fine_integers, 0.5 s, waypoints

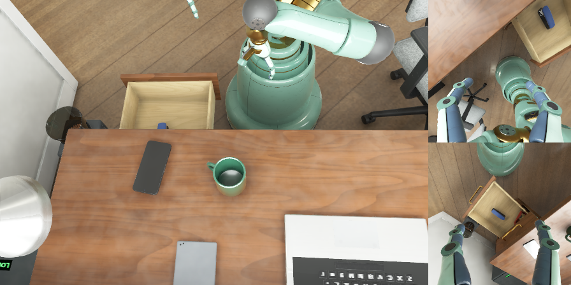R 356 -28 566, 0 0 -100, 0 100 0, 83, tips 0 -50 96, 0 49 97. L 343 226 531, 1 1 -100, 9 -100 -1, 66, tips 0 39 97, 0 -38 97. Camera 695 567 1202, -20 -36 -91, -74 66 -10
35632,-2811,56599,7,-31401,50,8320,0,-4950,9645,0,4898,9687,34312,22640,53094,-31294,-1334,-223,6574,0,3857,9666,0,-3807,9706

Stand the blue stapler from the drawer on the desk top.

35656,-2813,56572,9,-31409,30,8320,0,-4950,9645,0,4898,9687,40136,13584,46526,-30744,-5176,-1078,4222,0,2517,9701,0,-1297,9466
